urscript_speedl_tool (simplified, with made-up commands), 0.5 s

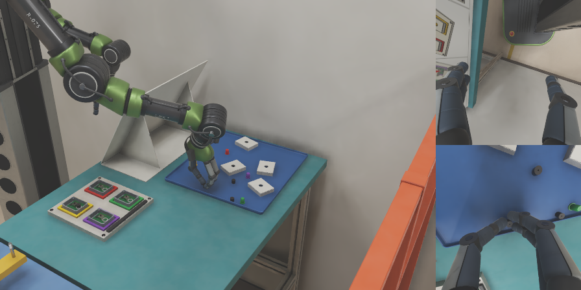R -33 806 1161, 15 99 2, 80 -11 -60, 3, tips 0 -10 145, 12 7 145, -12 12 146. L -377 750 1516, 11 99 -4, -93 12 35, 126, tips 0 75 145, 12 -74 147, -12 -74 147. Base. Camera 1695, 0 50 86, 100 -1 0

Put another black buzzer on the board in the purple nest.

right: speedl(in_tool([-0.126, -0.039, -0.091, -0.05, -0.05, 0.48]), a=5)
right: rq_move(255)
right: set_thumb([0.000, 0.000, 0.000])
right: set_index([0.000, 0.000, 0.000])
right: set_middle([0.000, 0.000, 0.000])
left: speedl(in_tool([-0.001, 0.000, 0.000, 0.00, 0.00, 0.00]), a=5)
left: rq_move(0)
left: set_thumb([0.000, 0.000, 0.000])
left: set_index([0.000, 0.000, 0.000])
left: set_middle([0.000, 0.000, 0.000])
set_base([0.000, 0.000, 0.000])
